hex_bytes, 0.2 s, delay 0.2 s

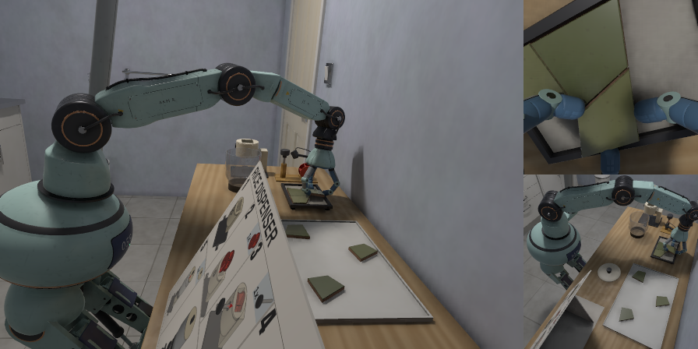R 203 399 1035, -10 98 -15, 74 17 65, 47, tips 0 -33 137, 27 15 133, -27 15 133. Base. Camera 419, 2 32 95, 100 -7 0

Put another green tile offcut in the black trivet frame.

8027F97EF80F8037FFA4A8007BC82E82D82780D7D3828813800800800
